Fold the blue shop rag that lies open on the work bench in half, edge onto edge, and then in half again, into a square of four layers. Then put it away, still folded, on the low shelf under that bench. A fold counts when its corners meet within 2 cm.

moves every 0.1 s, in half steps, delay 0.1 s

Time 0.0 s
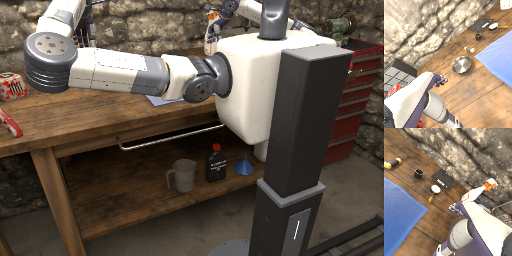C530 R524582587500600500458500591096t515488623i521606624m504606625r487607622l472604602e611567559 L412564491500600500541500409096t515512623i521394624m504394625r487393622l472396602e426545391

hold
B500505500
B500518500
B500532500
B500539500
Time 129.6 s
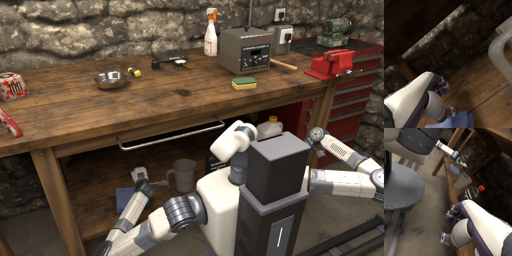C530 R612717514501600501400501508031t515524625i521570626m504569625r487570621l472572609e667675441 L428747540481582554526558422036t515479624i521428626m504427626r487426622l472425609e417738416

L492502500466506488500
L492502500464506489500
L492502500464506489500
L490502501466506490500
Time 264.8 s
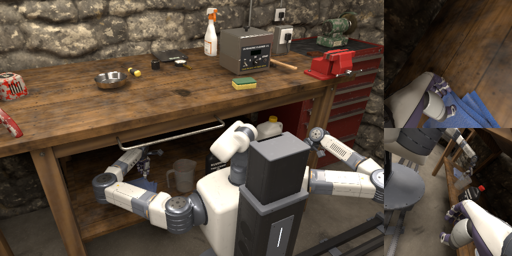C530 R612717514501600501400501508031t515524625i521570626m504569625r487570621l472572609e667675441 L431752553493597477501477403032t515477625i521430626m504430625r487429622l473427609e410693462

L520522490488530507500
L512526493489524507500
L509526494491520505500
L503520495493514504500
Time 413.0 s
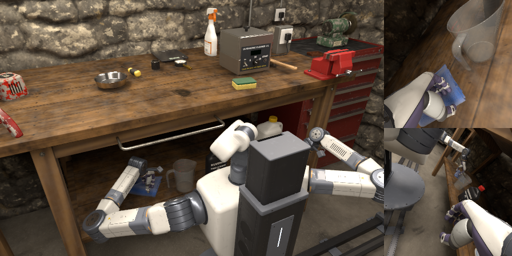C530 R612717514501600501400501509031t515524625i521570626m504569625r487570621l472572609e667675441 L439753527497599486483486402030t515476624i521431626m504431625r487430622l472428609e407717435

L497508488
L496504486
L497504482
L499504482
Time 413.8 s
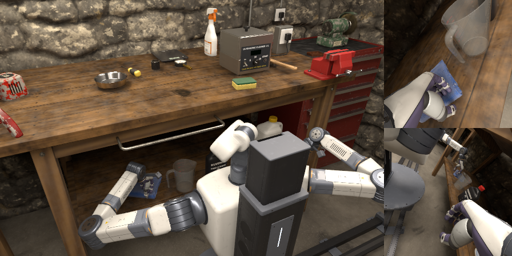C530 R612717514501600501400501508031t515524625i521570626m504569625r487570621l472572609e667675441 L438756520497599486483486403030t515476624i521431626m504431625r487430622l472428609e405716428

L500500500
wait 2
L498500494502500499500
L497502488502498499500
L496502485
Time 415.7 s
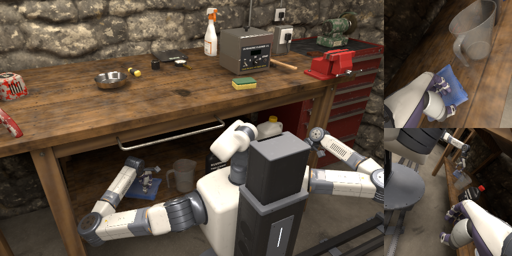C530 R612717514501600501400501509031t515524625i521570626m504569625r487570621l472572609e667675441 L437747523498599485485485402030t515476624i521431626m504431625r487430622l472428609e405715432

L508494599494492502500
L510500601492494502500
L514504600490494503500
L518506599490492503500
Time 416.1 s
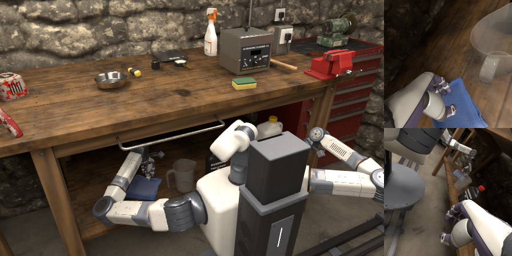C530 R612717514502600501400501508031t515524625i521570626m504569625r487570621l472572609e667675441 L439745544499598479490479403030t515476624i521431626m504431625r487430622l472428609e412715455

L522510598490492503500
L521514596490492503500
L521514586492494502500
L517512572492494502500
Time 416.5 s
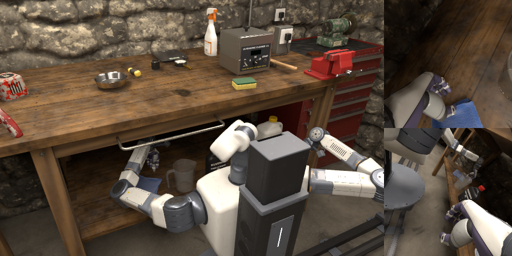C530 R612717514502600501400501508031t515524625i521570626m504569625r487570621l472572609e667675441 L443747564499596471496471404030t515476624i521431626m504431625r487430622l472428609e425711476

L513510555494496502500
L508506539
L503502520500498500500
L502502508
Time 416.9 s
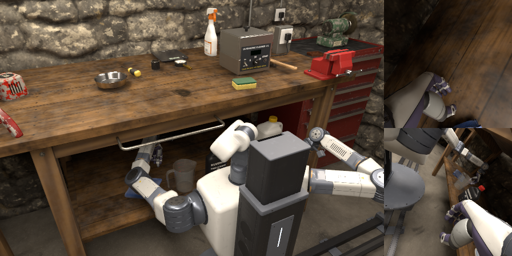C530 R612717514502600501400501508031t515524625i521570626m504569625r487570621l472572609e667675441 L446749576500594466499466406030t515476624i521431626m504431625r487430622l472428609e438706488

hold
hold
L501498479502504499500
L502494454506508500500e446522452
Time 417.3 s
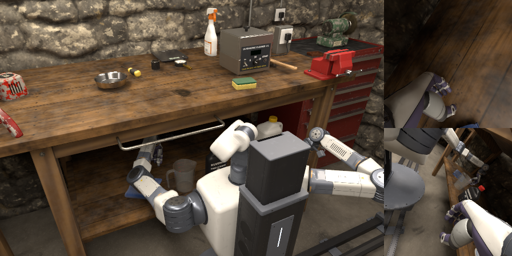C530 R612717514501600501400501508031t515524625i521570626m504569625r487570621l472572609e667675441 L447749577500594466499466406030t515476624i521431626m504431625r487430622l472428609e439706489

L503492427508512500500e428530430
L506492414510514499500e426532418
L506494407510514497500
L505500410510514497500
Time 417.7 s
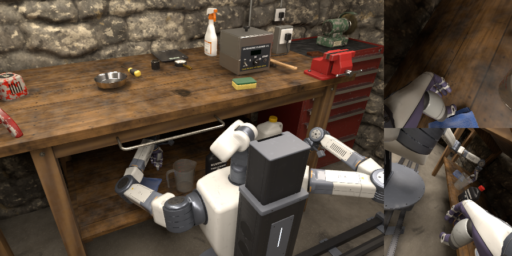C530 R612717514501600501400501509031t515524625i521570626m504569625r487570621l472572609e667675441 L447748564497596472492472404030t515476624i521431626m504431625r487430622l472428609e426711476

L503516425508512498500
L502532446506508498500
L500536469
L498534484501500498500
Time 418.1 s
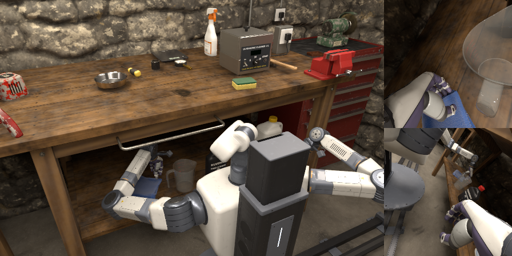C530 R612717514501600501400501509031t515524625i521570626m504569625r487570621l472572609e667675441 L448750549496598479484478404030t515476624i521431626m504431625r487430622l472428609e417717461

L498528494
L500522500
L501516502
L501512502
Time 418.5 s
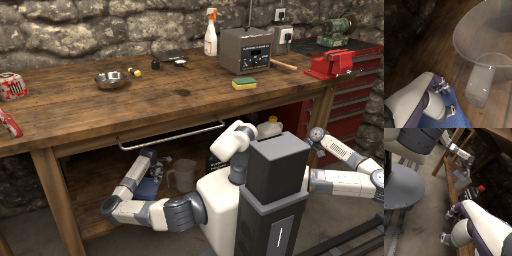C530 R612717514501600501400501509031t515524625i521570626m504569625r487570621l472572609e667675441 L448756546497598479484479404030t515476624i521431626m504431625r487430622l472428609e416720458

hold
L500504500
hold
hold
hold
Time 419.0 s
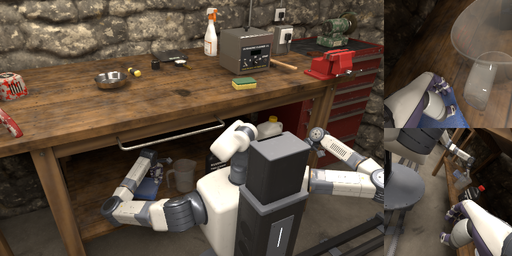C530 R612717514501600501400501508031t515524625i521570626m504569625r487570621l472572609e667675441 L448758547497598480484479404029t515476624i521431626m504431625r487430622l472428609e416721458

L501504502
L501508502501500502500r501500499
Lm500499501
hold
hold
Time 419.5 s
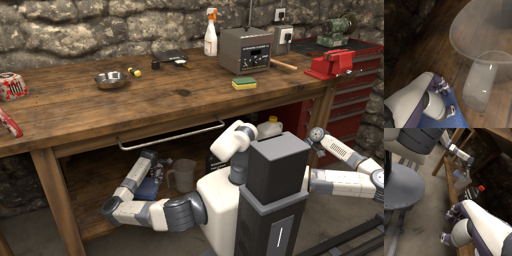C530 R612717514501600501400501508031t515524625i521570626m504569625r487570621l472572609e667675441 L448759547496598480484480403029t515476624i521431625m504432625r488431621l472428609e417721458

Lm500498501
Lr499499501
L500500500m500497501
L500486500
L499468498
L493456496502492499500
L484454494504484499500
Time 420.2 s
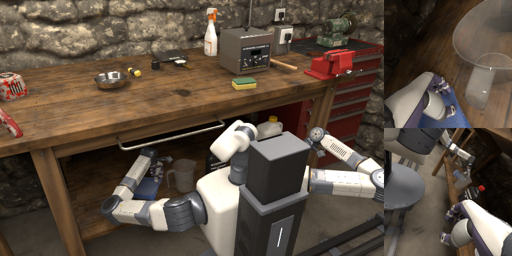C530 R612717514501600501400501509031t515524625i521570626m504569625r487570621l472572609e667675441 L448754547496598480484480403030t515476624i521431626m504430626r487430622l472428609e416720458

L476462486502476499500m500501499
L470474481502470499500
L467484478502466499500
L465490476502466499500
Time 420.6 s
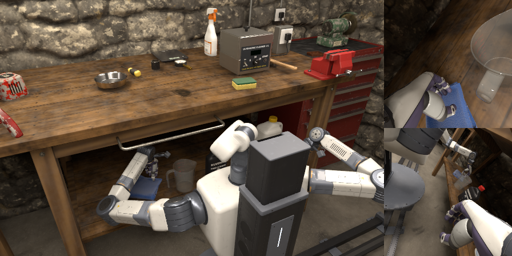C530 R612717514501600501400501508031t515524625i521570626m504569625r487570621l472572609e667675441 L442747544500598482503482402030t515476624i521431626m504430625r487430622l472428609e414718455

L467494476502466499500
L467496476502466501500e484490471
L465498476502466501500e486492473
L465498476502466501500
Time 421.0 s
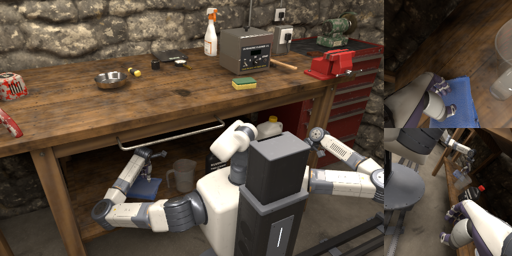C530 R612717514501600501400501509031t515524625i521570626m504569625r487570621l472572609e667675441 L435746539504599484527484405030t515476624i521431626m504431625r487430622l472428609e411717449

L465502476500466500500
L465504478500466500500
L463508477501466502500
L465510476501468502500
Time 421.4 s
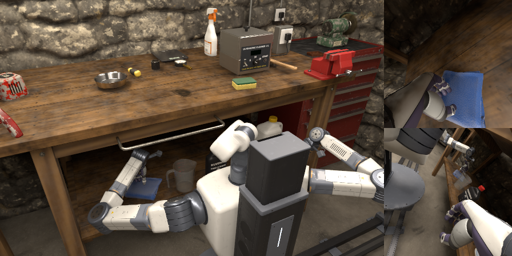C530 R612717514501600501400501509031t515524625i521570626m504569625r487570621l472572609e667675441 L428747534508599487550485415030t515476624i521431626m504431625r487430622l472428609e409716444

L470508479501470502500
L473508484501474502500
L478506489500482500500
L485506491500488500500
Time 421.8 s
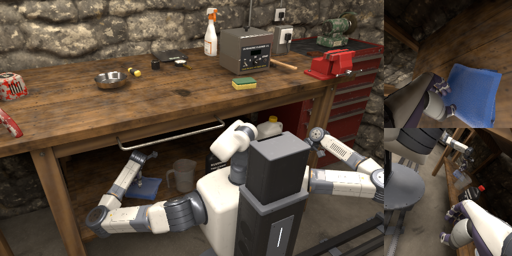C530 R612717514501600501400501509031t515524625i521570626m504569625r487570621l472572609e667675441 L422748530509599489566486426030t515476624i521431626m504431625r487430622l472428609e408717440

L493504496500492500500
L498502499
hold
hold
L501514504497502497500
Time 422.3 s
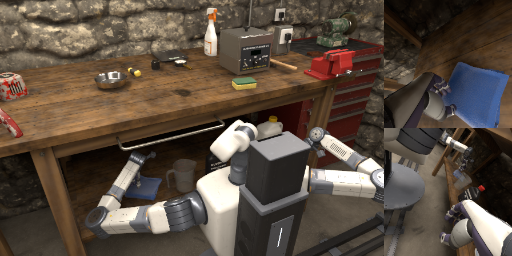C530 R612717514501600501400501509031t515524625i521570626m504569625r487570621l472572609e667675441 L420749529510599490570486430030t515476624i521431626m504431625r487430622l472428609e408717439

L502528508497502495500
L502532508497500497500
L501526504
L499516498
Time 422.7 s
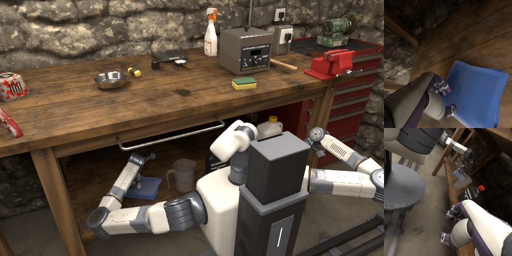C530 R612717514501600501400501508031t515524625i521570626m504569625r487570621l472572609e667675441 L421753530512599488569483430030t515476624i521431626m504431625r487430622l472428609e409719440

L496510493500500500500
L495504489
L494502487
L494500487
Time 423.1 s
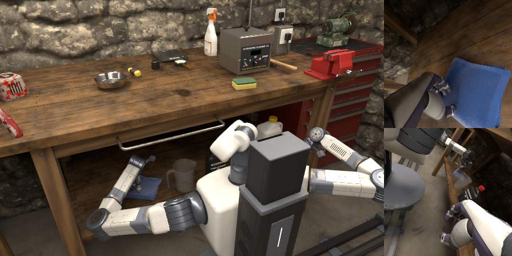C530 R612717514501600501400501508031t515524625i521570626m504569625r487570621l472572609e667675441 L420756529512599487569483430030t515476624i521431626m504431625r487430622l472428609e408720439

L494500487
L495500491
hold
hold
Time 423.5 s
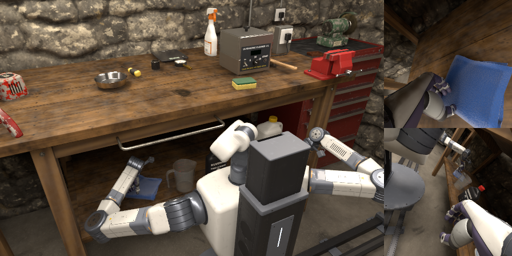C530 R612717514501600501400501508031t515524625i521570626m504569625r487570621l472572609e667675441 L419756527512599488569483430030t515476624i521431626m504431625r487430622l472428609e408719436

hold
L501506502495500495500
L499508502492500492500
L498506499494500493500
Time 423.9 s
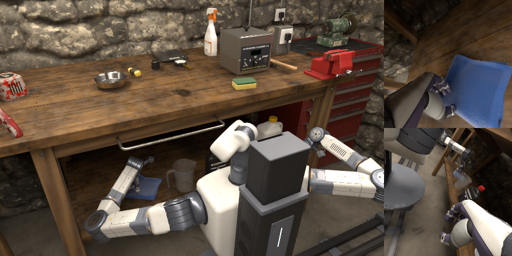C530 R612717514501600501400501509031t515524625i521570626m504569625r487570621l472572609e667675441 L419757527514598485569480430030t515476624i521431626m504431625r487430622l472428609e408719436

L496502493
L495502489
L495502489
L497500490
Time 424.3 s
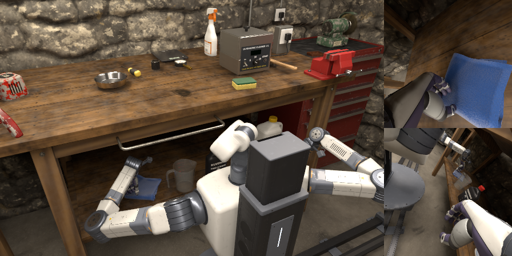C530 R612717514501600501400501508031t515524625i521570626m504569625r487570621l472572609e667675441 L418757525516597484568477430030t515476624i521431626m504431625r487430622l472428609e408719436

L498500492
hold
L498502499
hold
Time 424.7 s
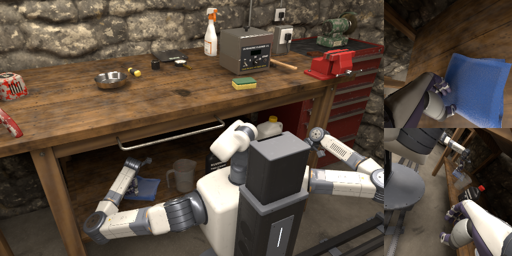C530 R612717514501600501400501509031t515524625i521570626m504569625r487570621l472572609e667675441 L418757524516597484568478430030t515476624i521431626m504431625r487430622l472428609e407719434

hold
Li500501499
L500498500t500505500i500496500m500495501r500496500l500495500
L501484502502508499500t500508500i500491500m500491501r500492500l500492500
L500466506502516501500i500490500m500490500
L493462514505526503500i500495500m500494500e492478502
L490468523505532505500m500499500
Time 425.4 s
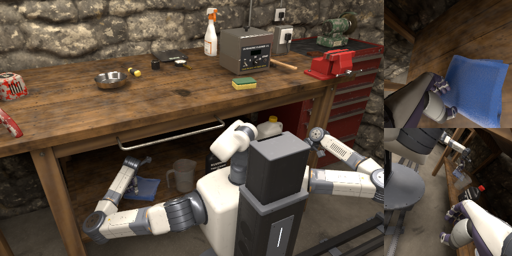C530 R612717514501600501400501508031t515524625i521570626m504569625r487570621l472572609e667675441 L418754524515598484565478427044t515482624i521423625m504423626r487423622l472421609e407718434

L485480529505536503500i500501500m500502500
L486488533505536503500
L484494533505536503500
L482494534504536501500
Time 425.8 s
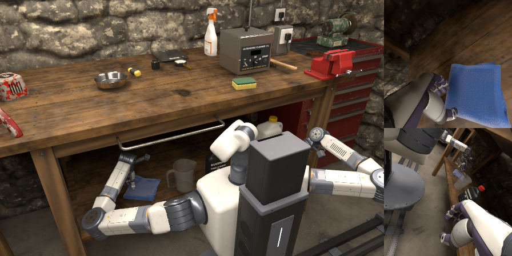C530 R612717514501600501400501508031t515524625i521570626m504569625r487570621l472572609e667675441 L415749530508598484545482412046t515484624i521422625m504422626r487422622l472420609e406715436

L480494532504536501500
L482496534504536501500
L484498533504536501500
L484498533504536501500
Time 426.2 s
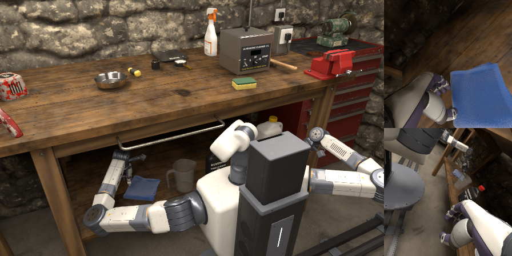C530 R612717514501600501400501508031t515524625i521570626m504569625r487570621l472572609e667675441 L411748537504599485521485403046t515484624i521423625m504423625r487422622l472420609e407714440

L484500533504536501500
L486498533504536501500
L488500532504536501500
L488500532504536501500
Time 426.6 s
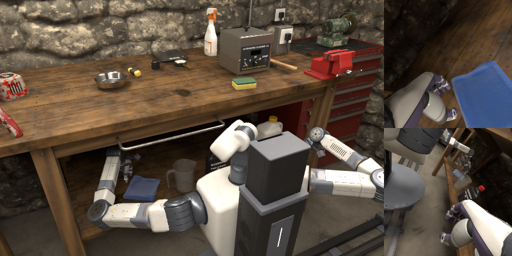C530 R612717514501600501400501509031t515524625i521570626m504569625r487570621l472572609e667675441 L408748544500599488495488401046t515484624i521423625m504423625r487422622l472420609e408714447

L492502531504536499500
L494504531504536499500
L496504530504536499500
L496506530504536499500
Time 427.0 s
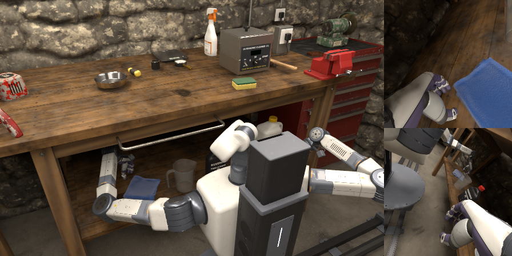C530 R612717514501600501400501508031t515524625i521570626m504569625r487570621l472572609e667675441 L406748551498600491469490405046t515484624i521423625m504423625r487422622l472420609e412713455

L498504530504536499500
L499506527504536499500
L500504525502532501500
L499504521502528501500
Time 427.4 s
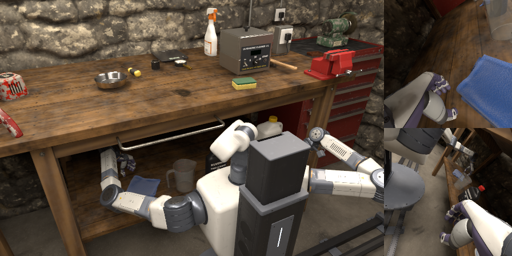C530 R612717514501600501400501508031t515524625i521570626m504569625r487570621l472572609e667675441 L405749557497600494445493417046t515484624i521423625m504423625r487422622l472420609e417710466

L500504516502522499500
L499504513502516499500
hold
L501500502500502500500
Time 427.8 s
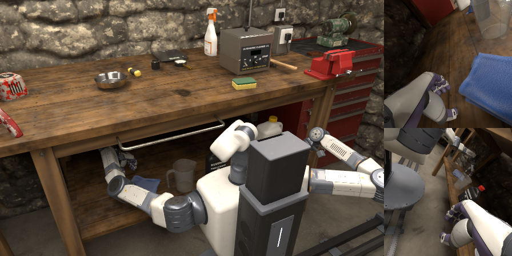C530 R612717514501600501400501508031t515524625i521570626m504569625r487570621l472572609e667675441 L405750561496600496432495427046t515484624i521423625m504423625r487422622l472420609e422706475

hold
hold
L501500498501492498500t500498500m500501500r500504500l500504500
L503500495505486497500t500491499i500504500m500503499
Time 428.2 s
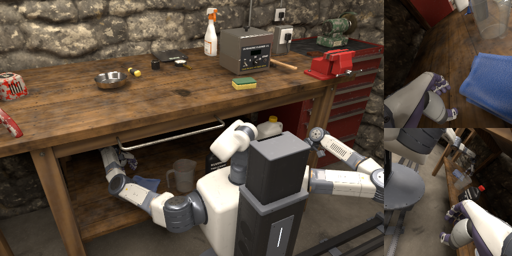C530 R612717514501600501400501508031t515524625i521570626m504569625r487570621l472572609e667675441 L405750561497600496432495427046t515484624i521423625m504423625r487422622l472420609e422705475

L502500493507478494500t500497500i500501500m500501500
L506500492509474494500t501490498i500506499m500503499e471530446
L506500490511472493500t500498500i500502500m500501500
L507502488512472493500t501492499i500505500m500503500
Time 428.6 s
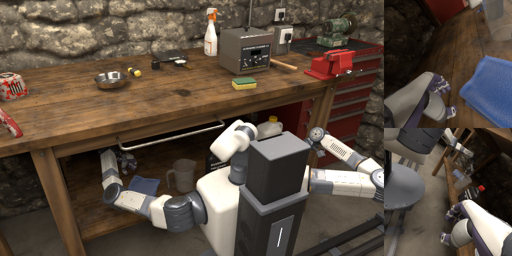C530 R612717514501600501400501509031t515524625i521570626m504569625r487570621l472572609e667675441 L407750560500600501444501417034t515476624i521427625m504425625r487426622l472424609e418711467

L508502490512470493500t499505501i500500501m500501501
L508504492512472493500
L509508494511474495500
L507512494509480495500i500499500
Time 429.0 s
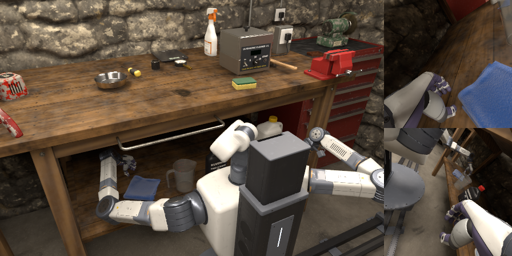C530 R612717514501600501400501509031t515524625i521570626m504569625r487570621l472572609e667675441 L408751558504599511463511408036t515478624i521428626m504427626r487426622l472424609e413717455

L505514495507484496500
L505518497506488498500
L504524499
L504528499
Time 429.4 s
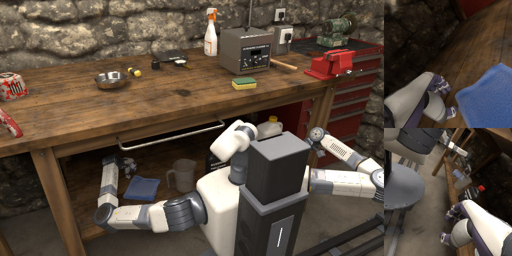C530 R612717514501600501400501509031t515524625i521570626m504569625r487570621l472572609e667675441 L409754558504599516474517405037t515479624i521427626m504427626r487426622l472424609e412721449

L502528499
L502524499
L502518501
L500514500
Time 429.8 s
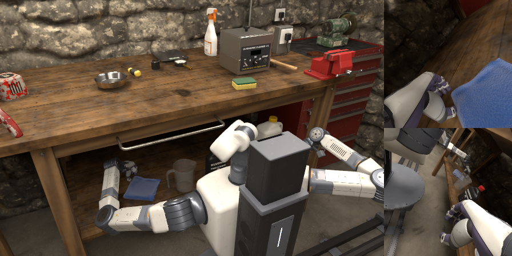C530 R612717514501600501400501509031t515524625i521570626m504569625r487570621l472572609e667675441 L410759558504599516474517405037t515479624i521427626m504427626r487426622l472424609e413723448

hold
hold
hold
L499502498498508501500t500497500i500502500m500501500r500507500l500507500
L500504494496514501500t501492499i500505499m500503499
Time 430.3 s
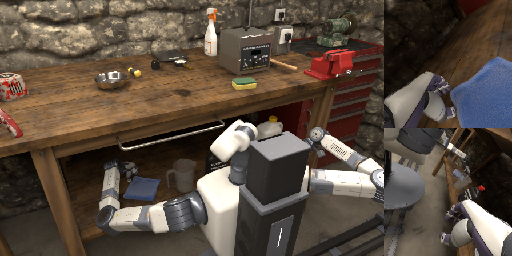C530 R612717514501600501400501508031t515524625i521570626m504569625r487570621l472572609e667675441 L410760558504599516473517405037t515479624i521427626m504427626r487426622l472424609e414724448

L500504494499510498500t500495500i500506500m500506500r500505500l500505500
L498502492503504497500t500499500i500502500m500501500r500503500l500503500
L496502493506500498500t501493498i500504499m500503499r500503500l500503500
L496500493508500498500t501485496i500509498m500505498r500504500l500504500
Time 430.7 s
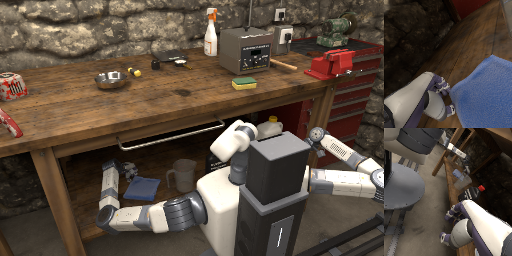C530 R612717514501600501400501508031t515524625i521570626m504569625r487570621l472572609e667675441 L410761556506599515467516407027t515474624i521432625m504431625r487433622l472431609e414724448

Lt501482495i500510497m500506498
L499500498
Lt501493498i500505499m500503500r500503500l500503500
Lt500498500i500502500
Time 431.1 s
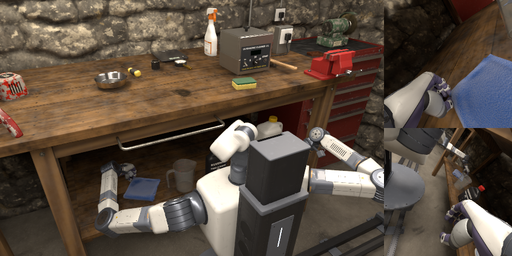C530 R612717514501600501400501509031t515524625i521570626m504569625r487570621l472572609e667675441 L409761556507598519467520408004t516457620i521441623m504436623r487437622l472435609e413725446

Lt500500501
L499498502t500505502i500498501m500498501r500498500l500498500
L499496502t499515503i500490501m500492501r500491500l500491500
L497496505t499522504i500485502m500489502r501491500l500487500
L497496505m500491501r500490500
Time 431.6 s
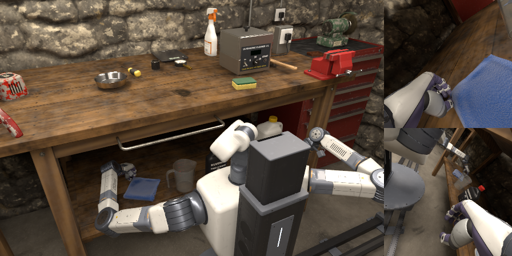C530 R612717514501600501400501509031t515524625i521570626m504569625r487570621l472572609e667675441 L409760556507598519467520408011t516462622i521438624m504435624r487436622l472434609e413725446

L495496505r500493500l500494500
L495494505t500504500m500498500
L493494504
L491496505
